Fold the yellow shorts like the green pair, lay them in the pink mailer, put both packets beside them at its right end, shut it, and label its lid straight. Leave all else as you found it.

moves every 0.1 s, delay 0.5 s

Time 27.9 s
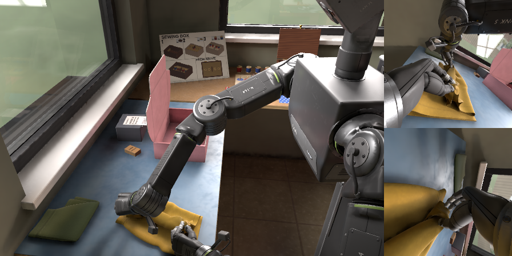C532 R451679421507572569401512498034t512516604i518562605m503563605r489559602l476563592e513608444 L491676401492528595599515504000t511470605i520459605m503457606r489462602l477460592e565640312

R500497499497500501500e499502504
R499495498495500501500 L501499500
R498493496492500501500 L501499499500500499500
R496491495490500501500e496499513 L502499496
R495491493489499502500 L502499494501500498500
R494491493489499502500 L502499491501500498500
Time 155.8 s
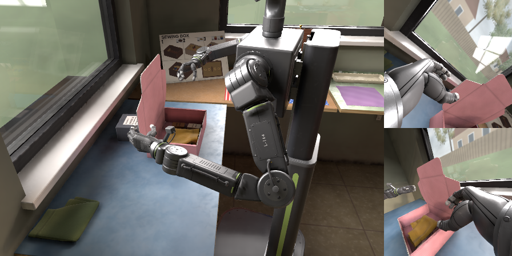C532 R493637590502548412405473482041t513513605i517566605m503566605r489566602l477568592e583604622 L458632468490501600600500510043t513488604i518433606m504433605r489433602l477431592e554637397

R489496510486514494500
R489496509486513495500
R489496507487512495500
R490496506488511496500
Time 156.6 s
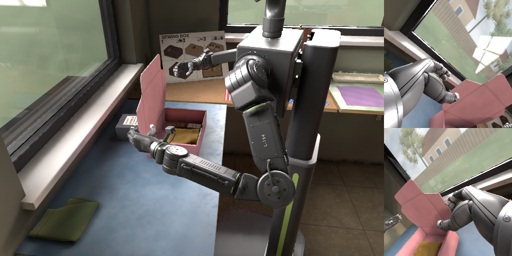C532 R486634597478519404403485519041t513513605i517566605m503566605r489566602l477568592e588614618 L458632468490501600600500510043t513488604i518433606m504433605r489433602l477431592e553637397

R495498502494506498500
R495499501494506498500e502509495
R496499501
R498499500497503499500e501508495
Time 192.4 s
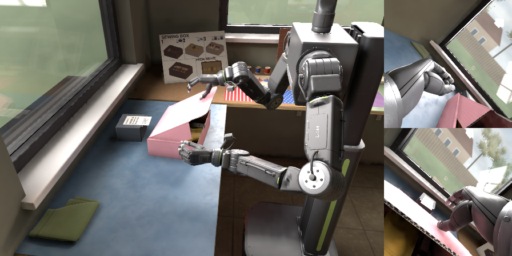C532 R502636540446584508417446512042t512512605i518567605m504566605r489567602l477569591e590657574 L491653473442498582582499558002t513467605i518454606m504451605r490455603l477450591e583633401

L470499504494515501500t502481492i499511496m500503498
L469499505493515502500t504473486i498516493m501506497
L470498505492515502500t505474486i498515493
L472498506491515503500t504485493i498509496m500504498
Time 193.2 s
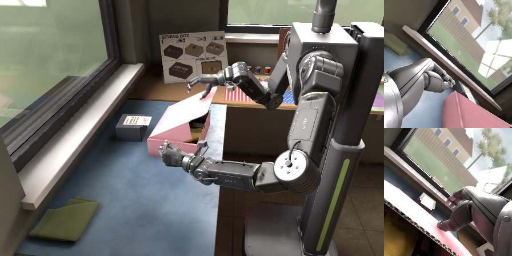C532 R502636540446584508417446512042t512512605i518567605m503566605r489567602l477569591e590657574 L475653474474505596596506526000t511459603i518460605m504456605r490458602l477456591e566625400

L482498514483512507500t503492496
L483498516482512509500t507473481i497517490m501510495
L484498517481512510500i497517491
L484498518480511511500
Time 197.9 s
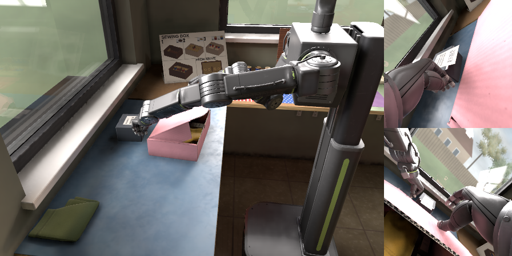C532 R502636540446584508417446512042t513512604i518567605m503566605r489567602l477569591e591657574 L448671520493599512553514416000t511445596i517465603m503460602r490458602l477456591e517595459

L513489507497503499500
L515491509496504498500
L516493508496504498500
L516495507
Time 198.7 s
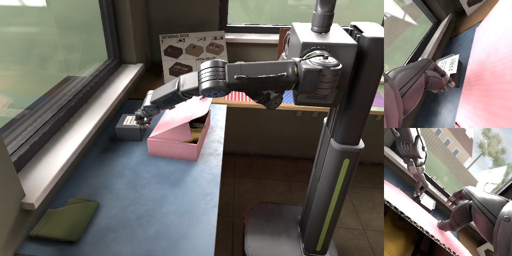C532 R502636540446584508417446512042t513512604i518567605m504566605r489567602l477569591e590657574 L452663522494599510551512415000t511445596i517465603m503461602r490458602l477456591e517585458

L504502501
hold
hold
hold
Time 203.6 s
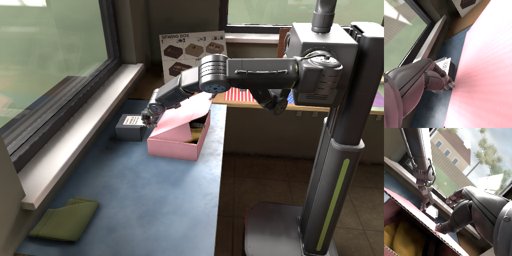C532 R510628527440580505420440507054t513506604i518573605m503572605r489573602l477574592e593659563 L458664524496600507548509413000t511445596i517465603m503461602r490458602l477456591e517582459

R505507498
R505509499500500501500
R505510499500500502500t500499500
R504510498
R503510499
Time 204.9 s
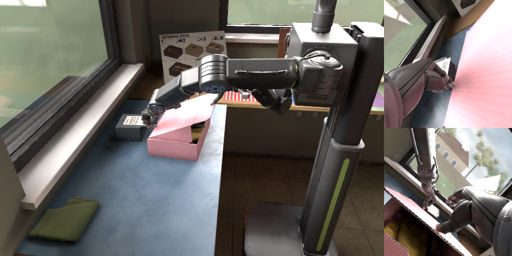C532 R512634526437578505423437507053t513507604i518573605m503572605r489573602l477574592e599660566 L458665524496600507548509413000t511445596i517465603m503461602r490458602l477456591e517582459

Rt500498500 L502503499
hold
hold
Rt500498500
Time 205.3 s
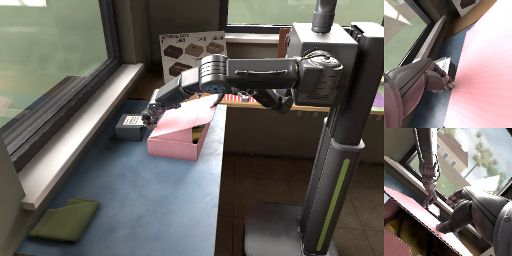C532 R512637526436577505423436507053t513507605i518573605m503572605r489573602l477574592e601660568 L458665524496600507548509413000t511445596i517465602m503461602r490458602l477456591e517583460

hold
Rt500495500i500503500m500503500r500503500l499503499
R504497500500500501500t500488499i500508500m500509500r500508500l499507497
R507494500500501502500t500485499i500509500m500510500r500509500l499508497
R512492500501501503500t500486498e509501497
R515492500501502504500t500491498
R516494500501502505500i500501500
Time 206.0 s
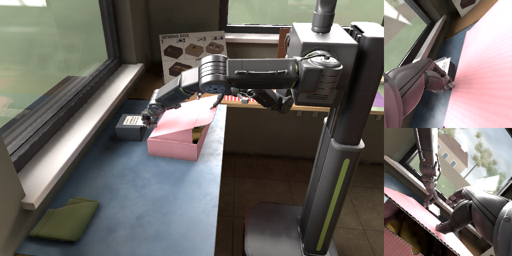C532 R512638526436577505424436507054t513506605i518573605m503572605r489573602l477574592e602660569 L458665524496600507548509413000t511445596i517465602m503461602r490458602l477456591e517583459

R515496500501502506500t500497499
R514499500501502506500t500501500
R512501501501502507500t500505501 L501503500
R510502501501502507500t500506502
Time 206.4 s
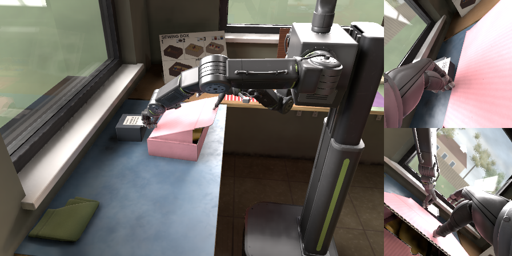C532 R513637526435576506425434507076t513494604i518582605m503582605r489582603l476583589e603660568 L458665524496600507548509413000t511445596i517465602m503461602r490458602l477456591e517583459

R507501500501502506500
R505501500
hold
Rt500501500
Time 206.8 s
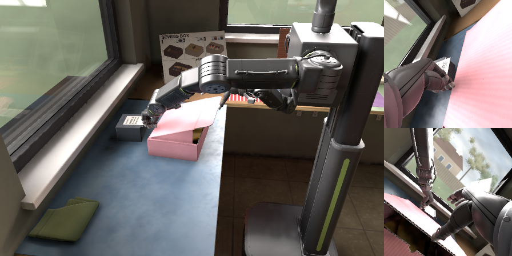C532 R518635526431572508429430508080t513490603i518583605m503583605r489583602l476583588e608661569 L458665524496600507548509413000t511445596i517465603m503461602r490458602l477456591e517583459

hold
hold
R502500499500500501500
R504501499500500503500
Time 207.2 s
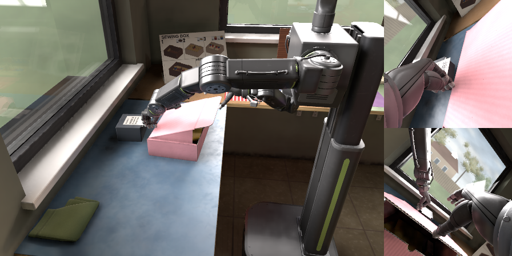C532 R520636526426567510434426509075t513495605i518583605m503583605r489583602l476583589e611661570 L458665524496600507548509413000t511445596i517466602m503461602r490458602l477456591e517583460

R507503499500501505500
R509505499500501508500
R508508499501502509500
R507511499501502511500
R505513500502502511500
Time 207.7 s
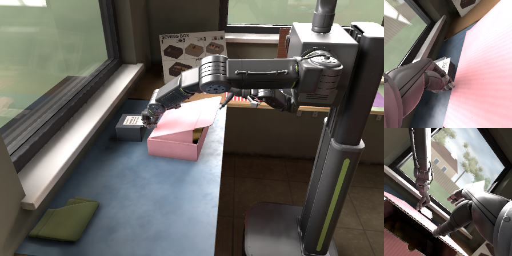C532 R521636526426566511434425509074t513496605i518583605m503583605r489583602l476583589e612661570 L458665525496600507548509413000t511445596i517466602m503461602r490458602l477456591e517583460

R505514500502502512500
R504515500502502511500
R503514499502502512500
R501513499502502512500
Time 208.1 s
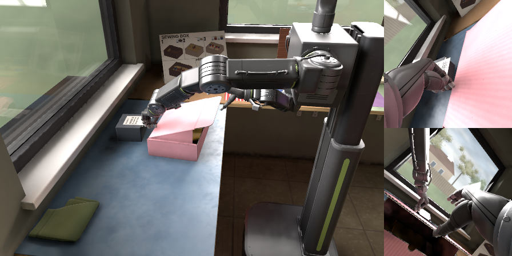C532 R523637526422561512440421509074t513496605i518583605m503583605r489583602l476583589e615660572 L458665525496600507548509413000t511445596i517466602m503461602r490458602l477456591e517583460

R499512499502502512500
R496511500502501511500
R494510500502501510500
R494508501502501508500
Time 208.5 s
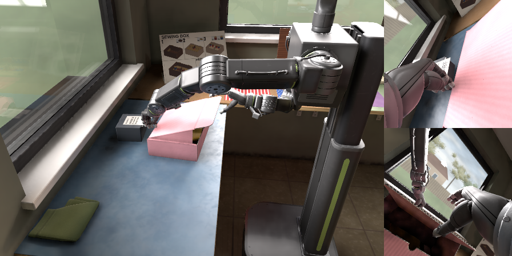C532 R524641526415551515450414509074t513496605i518583605m503583605r489583602l476583589e618660576 L458665525496600507548509413000t511445596i517466602m503461602r490458602l477456591e517583460

R494506501502500506500
hold
hold
hold
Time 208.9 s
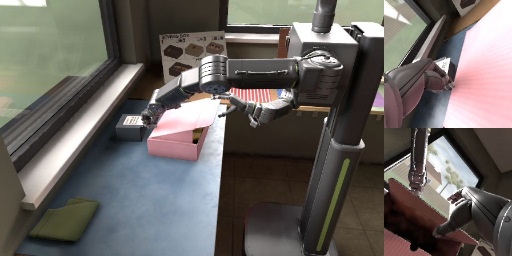C532 R523644526410539518462408508074t513496605i518583605m503583605r489583602l476583589e617660577 L458665525496600507548509413000t511445596i517466602m503461602r490458602l477456591e517583460

hold
Rt500502500i500497500m500497500r500498500l501498501
Rt500504500i500495500m500495500r500496500l501496502
Ri500495500m500495500
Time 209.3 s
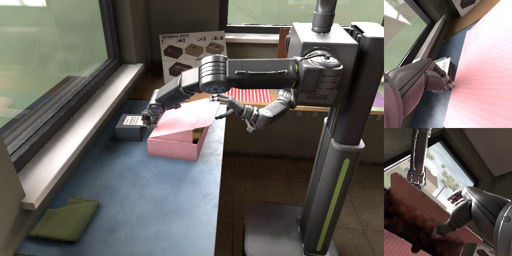C532 R521646526407531519469405506074t513496605i518583605m503583605r489583602l476583589e614659578 L458665525496600507548509413000t511445596i517466602m503461602r490458602l477456591e517583460

Rt500503500i500495500m500495500r500496500l500496502
Rt500503500i500495500m500495500r500496500l500496502
Rt500503500i500495500m500495500r500496500l500496501
Rt500503500i500495500m500495500r500496500l500495501
Rt500503500i500495500m500495500r500496500l500496500
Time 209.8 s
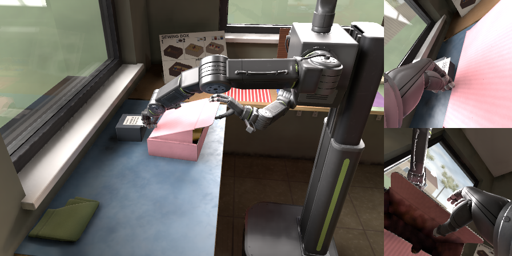C532 R521646527407531519470405506069t513498605i518580605m503580605r489581602l477581589e614659579 L458665525496600507548509413000t511445596i517466602m503461602r490458602l477456591e517583460

Rt500503500i500495500m500495500r500495500l499498499
Rt500503500i500495500m500495500r500495500l499501499
Rt500503500i500495500m500495500r500495500
Rt500503500i500495500m500495500r500495500l500498499
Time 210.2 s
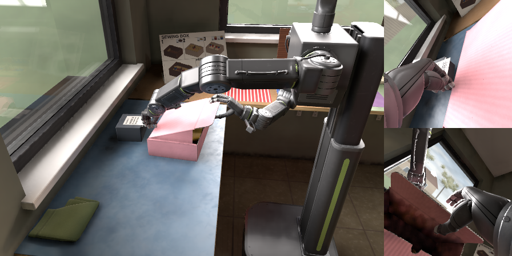C532 R521646527407531519470405506059t513502605i518573605m503574605r489576602l477575592e614659579 L458665525496600507548509413000t511445596i517466602m503461602r490458602l477456591e517583460

Rt500503500i500495500m500495500r500495500
Rt500504500i500495500m500495500r500495500l500496500
Rt500504500i500495500m500495500r500495500l500495500
Rt500504500i500495500m500495500r500494500l500495500
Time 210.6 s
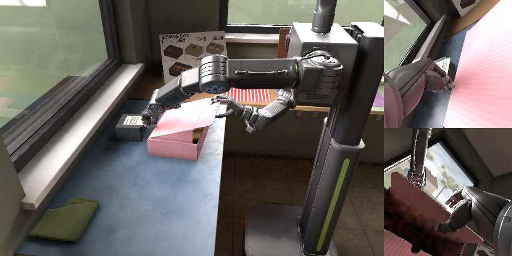C532 R521646527407531519470405506049t513505605i518567605m504568605r489570602l477569592e614659579 L458665525496600507548509413000t511445596i517466602m503461602r490458602l477456591e517583460

Rt500505500i500495500m500495500r500494500l500496500
Rt500505500i500495500m500495500r500494500l500495500
Rt500506500i500495500m500495500r500494500l500495500
Rt500506500i500495500m500495500r500494500l500495500
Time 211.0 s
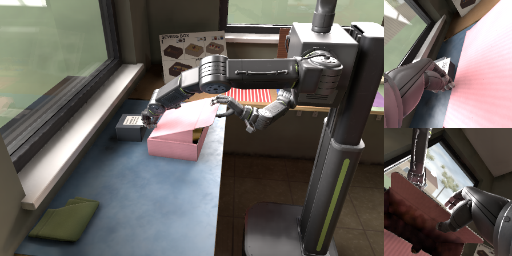C532 R521646527407531519470405506040t513509605i517561605m504562605r489564602l477567592e614659579 L458665525496600507548509413000t511445596i517466602m503461602r490458602l477456591e517583460

Rt500506500i500495500m500495500r500494500l500495500
Rt500507500i500494500m500495500r500494500l500495500
Rt500507500i500494500m500495500r500494500l500495500
Rt500507500i500494500m500495500r500494500l500495500
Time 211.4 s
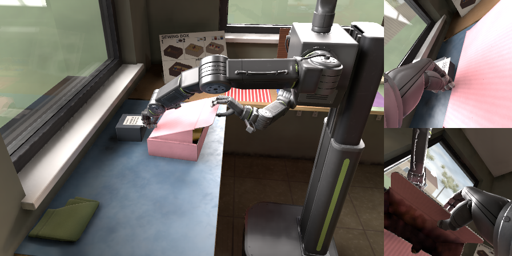C532 R521646527407531519470405506028t513514605i517555605m504555605r489557602l477561592e614659579 L458665525496600507548509413000t511445596i517466602m503461602r490458602l477456591e517583460

Rt500507500i500495500m500494500r500495499l500495500
Rt500507500l500495500
Rt500507499l500495500
Rt500506498i500496499m500498499r500496500l500493500
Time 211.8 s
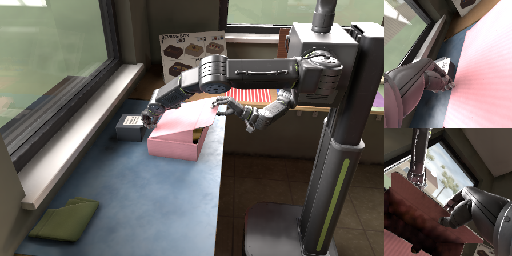C532 R521646527407531519470405506015t513522605i517548606m504549606r489549603l477555592e614659579 L458665525496600507548509413000t511445596i517466602m503461602r490458602l477456591e517583460

Rt501516493i499490496m500496497r500495500l500493500
Rt503525489i498485494m500493496r501496499
Rt503527487i498484493m501493496r502495498
Rt503527487m501493496l501498499
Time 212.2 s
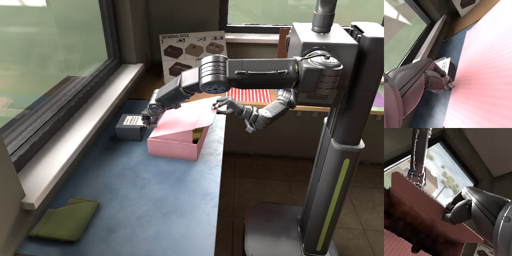C532 R521646527407531519470405506001t513529605i518542606m504543606r489543602l477548592e614659579 L458665525496600507548509413000t511445596i517466602m503461602r490458602l477456591e517583460

Rm501494497r501496498
R501500499
R501499498499501501500
R501498498500501502500
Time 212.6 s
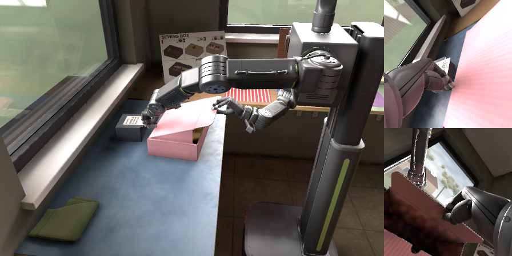C532 R521646527407531519470405506000t513531605i518541605m503542605r489541603l477541592e614659579 L458665525496600507548509413000t511445596i517466602m503461602r490458602l477456591e517583460

R500495498500501504500
R499493499501501506500
R498491501501500508500
R497489502501500510500
R496488502502500511500
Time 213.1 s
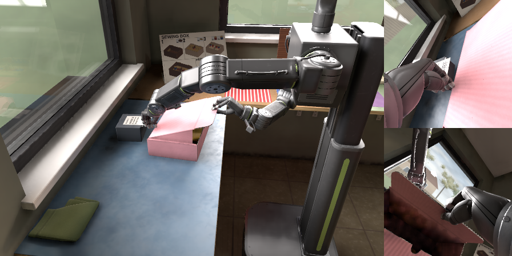C532 R521647527407531519470405506000t513531605i518540605m504541605r490541602l477541592e614659579 L458665525496600507548509413000t511445596i517466602m503461602r490458602l477456591e517583460

R495487502502500511500
R495488502502500511500
R494490501502500511500
R494491502502501511500i498487494m499495498l502497499
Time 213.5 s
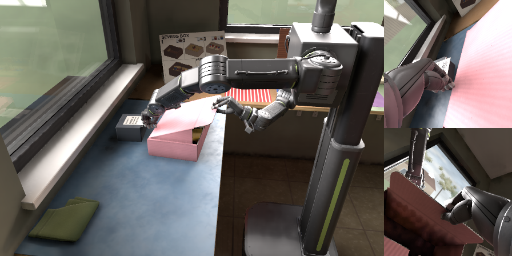C532 R521645526406526520475403505000t513530605i518540605m504541605r490541602l477541592e612660578 L458665524496600507548509413000t511445596i517466602m503461602r490458602l477456591e517583460

R494491502502500511500e491500497
R494492502501500511500
R494493502501500510500e495501495
R494496502501500509500
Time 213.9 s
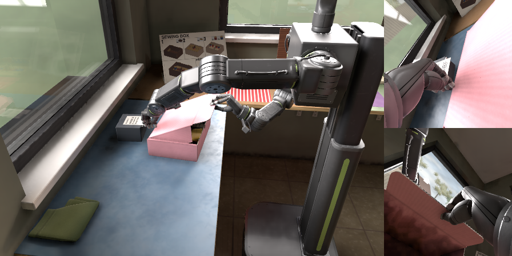C532 R519641527403515520485401503000t513530605i518540605m504541605r490541602l477542592e609659579 L458665524496600507548509413000t511445596i517466602m503461602r490458602l477456591e517583460

R495500502501500508500e497501493
R495503502501500508500 L503503500
R496506501501500507500e499502491
R496509502 L503504500
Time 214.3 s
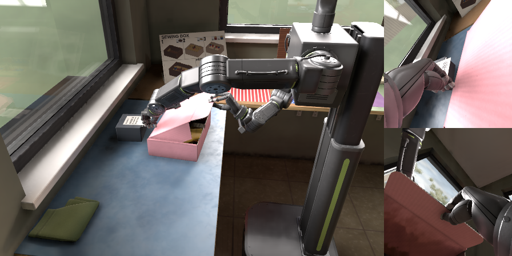C532 R518638527402504520496400501000t513530605i518540605m503540605r490541602l477543593e606659579 L458665524495600508549509413000t511445596i517465602m503461602r490458602l477456591e517583460

R496512502500501504500e502502491
R496512502500501503500
R496511501t504527488r501494497l502495498e502502490
hold
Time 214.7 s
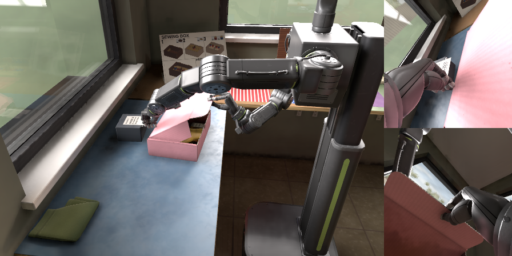C532 R517636527402495520505400499000t513530605i518541605m502540605r490541602l477543593e606659578 L458665524495600507549509413000t511445596i517465603m503461602r490458602l477456591e517583460

hold
hold
hold
Rt504525489i498487494
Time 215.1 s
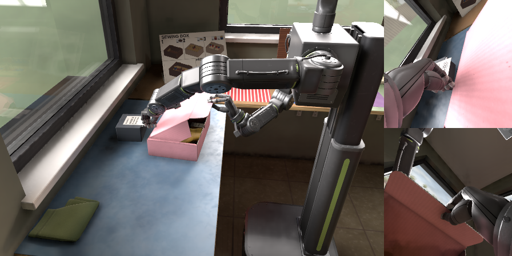C532 R517639528403491521509400498000t513531604i518541605m502541606r490542603l477543593e607660576 L458664524495600507549509413000t511444596i517465603m503461602r490458602l477456591e517583460

R495503501t504522491i498489495m502495497
R494505501t503520492i499490496
R493507501t503519493m501496498
R493508501t503518493m500497498r501495497
